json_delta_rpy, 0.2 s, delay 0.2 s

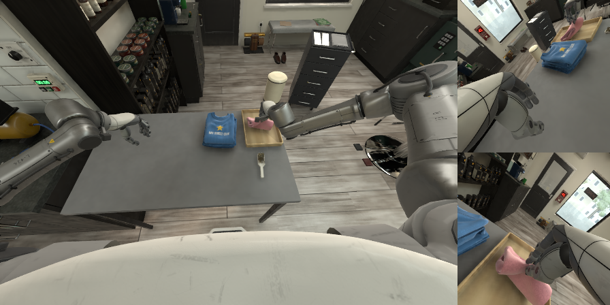R 706 -210 99, 24 0 -97, 97 0 24, 2, tips 17 40 135, 23 57 136, 7 59 135, -11 51 132. L 533 337 185, 0 0 -100, -86 50 0, 35, tips 14 -26 134, 25 -77 135, 6 -77 136, -11 -77 131. Base. Camera 125 -3 683, 54 -3 -84, -5 -100 0

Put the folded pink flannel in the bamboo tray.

{"right": {"position": {"x": -6.6, "y": -0.7, "z": -11.5}, "rotation": {"roll": 0.0, "pitch": 0.9, "yaw": 0.0}, "grip": 0.00}, "left": {"grip": 0.33}}
